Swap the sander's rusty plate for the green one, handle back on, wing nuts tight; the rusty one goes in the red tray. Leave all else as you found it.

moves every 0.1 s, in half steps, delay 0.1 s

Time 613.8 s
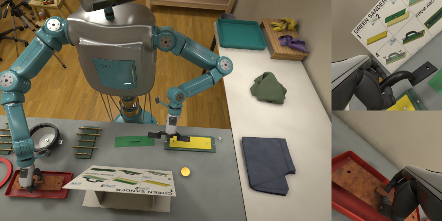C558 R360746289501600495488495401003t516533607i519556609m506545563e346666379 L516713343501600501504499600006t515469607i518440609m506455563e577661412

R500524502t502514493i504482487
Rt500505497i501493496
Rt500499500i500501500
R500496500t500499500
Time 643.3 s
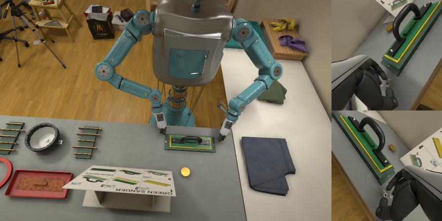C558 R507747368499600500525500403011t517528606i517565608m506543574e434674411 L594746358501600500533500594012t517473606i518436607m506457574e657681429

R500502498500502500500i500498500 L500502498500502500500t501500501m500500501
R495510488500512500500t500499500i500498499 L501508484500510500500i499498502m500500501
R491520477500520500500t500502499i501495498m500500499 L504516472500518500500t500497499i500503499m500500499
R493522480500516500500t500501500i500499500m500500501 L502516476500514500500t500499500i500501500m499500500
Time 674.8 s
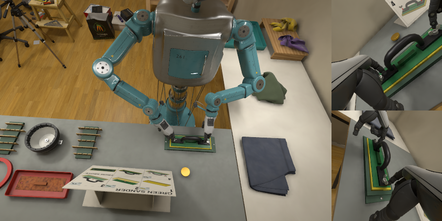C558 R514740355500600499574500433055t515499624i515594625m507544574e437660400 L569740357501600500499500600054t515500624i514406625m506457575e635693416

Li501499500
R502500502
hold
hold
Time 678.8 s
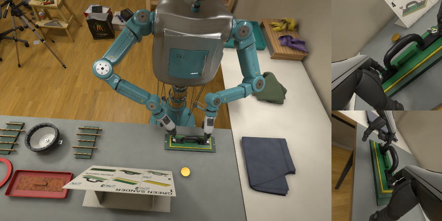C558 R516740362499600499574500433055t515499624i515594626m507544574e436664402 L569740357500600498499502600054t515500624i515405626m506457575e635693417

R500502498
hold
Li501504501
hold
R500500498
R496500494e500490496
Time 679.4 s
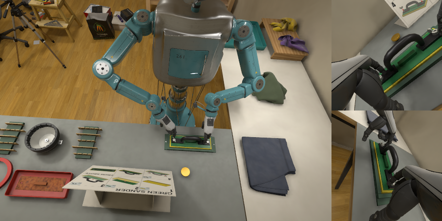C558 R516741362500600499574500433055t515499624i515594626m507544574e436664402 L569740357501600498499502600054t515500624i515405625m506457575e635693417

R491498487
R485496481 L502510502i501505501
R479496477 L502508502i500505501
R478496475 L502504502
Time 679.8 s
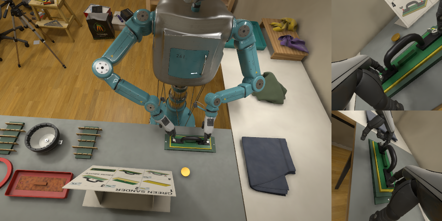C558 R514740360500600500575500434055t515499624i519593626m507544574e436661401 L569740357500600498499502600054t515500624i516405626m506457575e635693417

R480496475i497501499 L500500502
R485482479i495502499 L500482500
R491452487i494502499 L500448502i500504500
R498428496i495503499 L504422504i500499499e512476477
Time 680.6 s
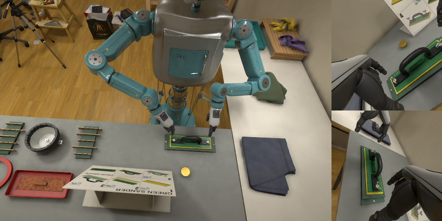C558 R513719361500600499574500433062t515494624i515599625m507544574e430650402 L575717362501600500499500600061t515505624i515402625m506457575e641686413

R504466526e490478503 L530466526
R503480518 L519480517
hold
hold
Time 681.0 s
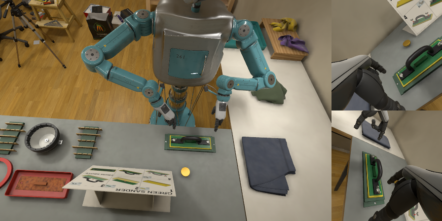C558 R513715364499600499574500432063t515494624i515600625m507544574e429647403 L578713365501600500499500600062t516505624i515400625m506457575e645684415

hold
R500500500
R500512496500492500500 L492516493t500495500i500505500
R501540486500478500500 L473548482t500494501i500505501m500500499
R499562478500468500500t500505500i500495500 L460572475t500498500i500501500m500500499
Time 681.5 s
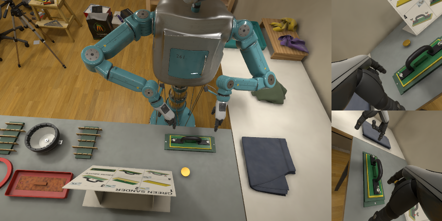C558 R513717363499600499577500436063t515494624i515600625m507544574e430648402 L577716364501600500499500600057t516503624i515404626m506457575e643686415

R497568478500464500500 L460578471t500497500i500502500
R497566478500464500500 L469570478t500490501i500510501m500500498e470520498
R497562478500468500500t500504501i500495501 L485554489t499500500i499500500m500500501
R499554480498476500500t500501500i500499500 L494542496i500498499m500500501
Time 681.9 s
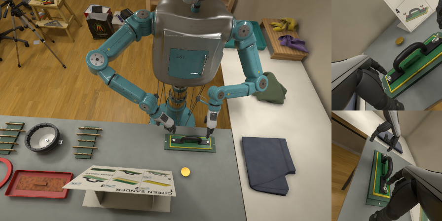C558 R513733358499600500592500460054t515499625i515594625m507544574e436649397 L570733359501600501499500600047t516496625i515410626m506457573e636691415

R503546490i500501500 L498540500i500496499
R508532497500496500500e519516491 L500534502
R516514493i500501500e521506487 L500522502
R521504491 L500512500
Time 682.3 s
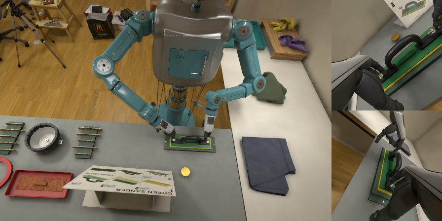C558 R515740356500600500594500465054t515500625i515594625m507544574e441653395 L569739359501600500499500600054t515500625i515406625m506457574e636693417

R512500493 L500508500
R505500492 L502510500
R503500486 L502512500
R503502480
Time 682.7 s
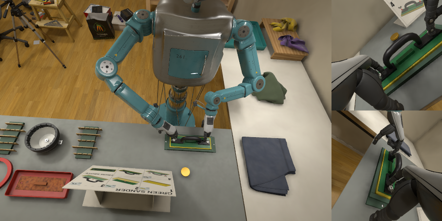C558 R517740354500600500594500465054t515500625i516593626m507544574e443654394 L569740359501600499499501600054t515500625i515406625m506457574e636693417

R501502478 L502512500
R497500478i498503499
R494500476
R492502475i497504499
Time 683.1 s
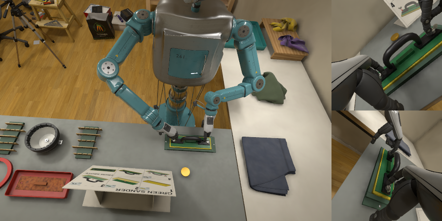C558 R517740352500600500594500466054t515500625i518593626m507544574e444655394 L569740359501600498499502600054t515500625i515406625m506457574e636693417

R488502473 Li501500500
R486500475
R483500477498504500500i495502499
R485502479i493500499
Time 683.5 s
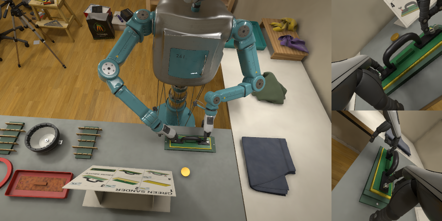C558 R516740350500600500595500467055t515500625i520596625m507544574e444657394 L569740359501600498499502600054t515500625i515405625m506457574e636693417

hold
Ri491497500
Ri491496500
Ri490495500 Li501501501
R489500481498512502500
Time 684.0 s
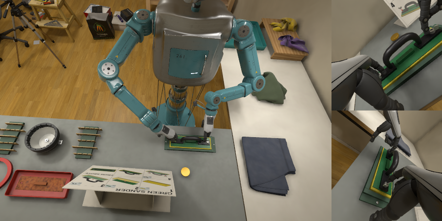C558 R516740350500600500595500468056t515500625i519598625m507544574e444657394 L569740359501600498499502600055t515501625i515405625m506457574e636693417

R487500483498524502500i490494500
R485500485498532502500e497464492 Li501502500
R485500487498534502500i490493500
R483500489498534500500i489492500
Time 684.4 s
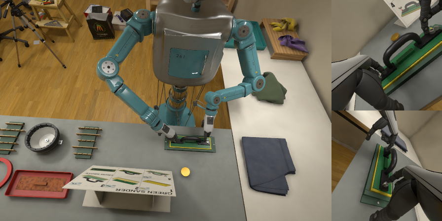C558 R516740351500600500589500455056t515500625i518598625m507544574e443652393 L569740359500600498499502600055t515501625i516405625m506457574e636693417

R481502489498534500500i489491500
R479500485498530502500i489490500
Ri489489500
Ri489488500 Li500502501
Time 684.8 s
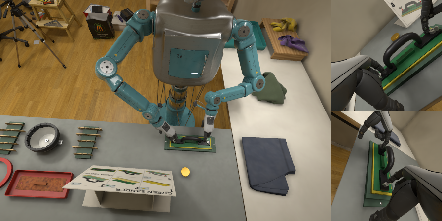C558 R516740353501600500582500443056t515500625i517598625m507544574e441655395 L569740359500600498499502600054t515501625i516405625m506457574e636693417

Ri489487500
Ri489486499 Li499503501
R481500481
R489498483498512502500i489485499
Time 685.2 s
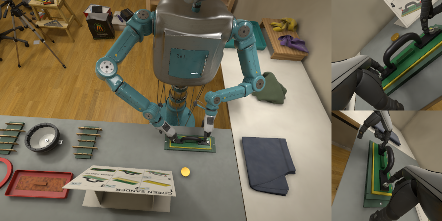C558 R517740353500600500582500443055t515500625i515596625m507544574e441655395 L569740359500600498500502600054t515501625i515406626m506457574e636693417

R497496488 L500510498i500502500
R503496492i492487500 L500508498
R504494494 L500504500
R504496496 L500500500i500501500
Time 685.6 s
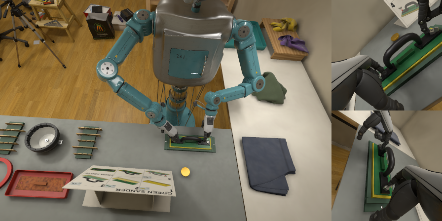C558 R519740353500600500581500441051t515500625i512589625m507544574e442657395 L569740358501600499499501600054t515501625i515406626m506457574e636693417

R504480498i494494499 L500480500
R500444500i494496499e488466497 L500444500
R494418506i494499499 L504418502i500499500
R489416519i499505500 L513416513
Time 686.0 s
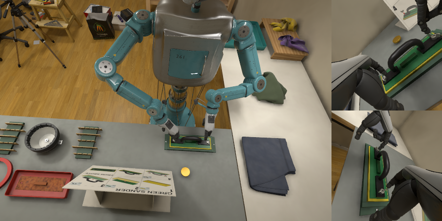C558 R519728354500600499579499439050t515500625i512586626m507544574e440651395 L570727359501600500499500600054t515501625i515407626m506457574e636691414

R482426535t500496500i502511500 L522424525t500505500i500494500e525474490
R473436548t500495500i503512500 L534432534e536470498
R471448550 L536444534
R477462541t500498500 L528458526
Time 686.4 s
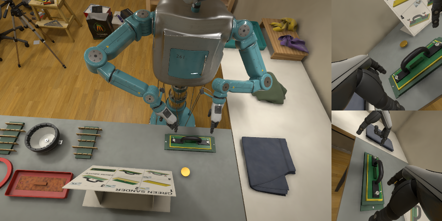C558 R514716362500600498579499439061t515495625i515599626m507544574e430644401 L576715365501600500499500600061t515505625i515401626m506457574e643685414

R486478525 L517474515
R493492510 L508488507
hold
L500500500
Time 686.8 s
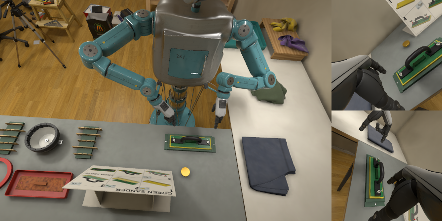C558 R512713366500600499579499439062t515494625i515599626m507544574e427642403 L578711367501600500499500600062t515506625i515401626m506457574e645684415

hold
hold
hold
hold
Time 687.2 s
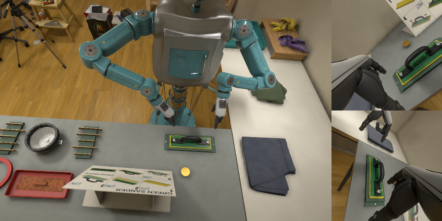C558 R512713366500600499579500439062t515494625i515599626m507544574e427642403 L578711367501600500499500600062t515506625i515401626m506457574e645684415

hold
hold
hold
hold
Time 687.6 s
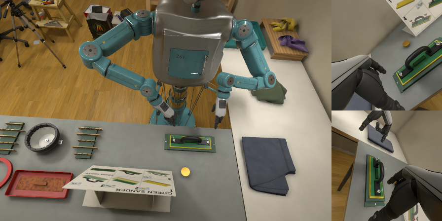C558 R512713366500600499579500439062t515494625i515599626m507544574e427642403 L578711367501600500499500600062t515506625i515401626m506457574e645684415

done
